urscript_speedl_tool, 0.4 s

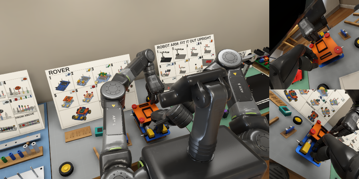R 102 693 542, -1 100 1, -44 -1 90, 0, tips 14 36 124, 16 57 125, 6 44 74, -9 40 67, -21 39 60. L 91 657 698, 2 100 -3, -44 4 90, 10, tips 13 -33 126, 23 -58 127, 2 -58 128, -10 -40 66, -22 -39 60. Base. Camera 758, 0 64 77, 100 0 0

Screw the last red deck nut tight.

speedl(in_tool([0.000, 0.000, 0.000, 0.00, 0.00, 0.00]), a=5) # right
rq_move(255) # right
set_thumb([0.003, -0.001, -0.001]) # right
set_index([0.000, 0.000, 0.000]) # right
set_middle([0.000, 0.000, 0.000]) # right
set_ring([0.000, 0.000, 0.000]) # right
set_little([0.000, 0.000, 0.000]) # right
speedl(in_tool([0.000, 0.003, 0.000, 0.01, 0.03, 0.43]), a=5) # left
rq_move(255) # left
set_thumb([0.006, 0.000, 0.001]) # left
set_index([0.001, 0.003, 0.001]) # left
set_middle([-0.003, 0.005, 0.003]) # left
set_ring([0.000, 0.000, 0.000]) # left
set_little([0.000, 0.000, 0.000]) # left
set_base([0.000, 0.000, 0.000])
